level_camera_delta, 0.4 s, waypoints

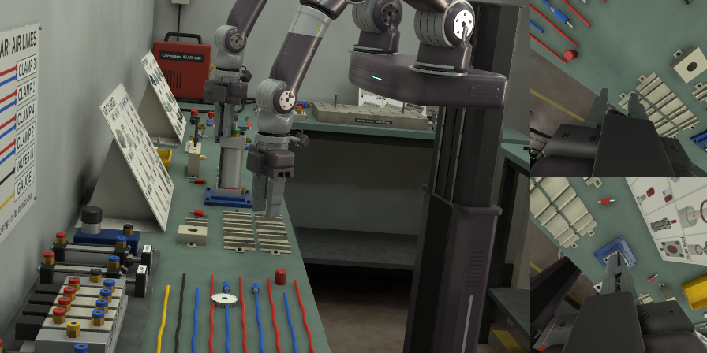R -72 360 2010, 0 100 0, -95 0 32, 12. L 40 433 1595, 0 100 0, -58 0 82, 39. Base. Camera 543, 2 22 97, 100 -9 0

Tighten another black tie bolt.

R494500507500607500488 L500500500 B500500500
